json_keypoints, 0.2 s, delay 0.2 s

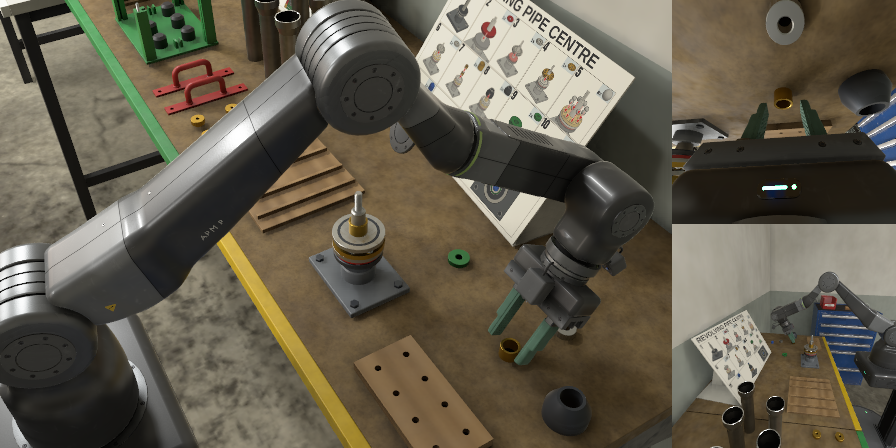R 586 -195 31, -50 0 -87, 0 -100 0, 45. Base. Camera 114 -599 809, 34 64 -69, 87 -48 -2
{"arm": {"points": [645.4, -195.1, 135.1, 585.9, -162.3, 31.0, 585.7, -227.1, 30.9]}, "base": [0.0, 0.0, 0.000]}

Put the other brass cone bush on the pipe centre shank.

{"arm": {"points": [645.6, -195.1, 122.6, 585.8, -165.2, 18.8, 585.6, -223.9, 18.5]}, "base": [-0.1, 0.1, 0.000]}
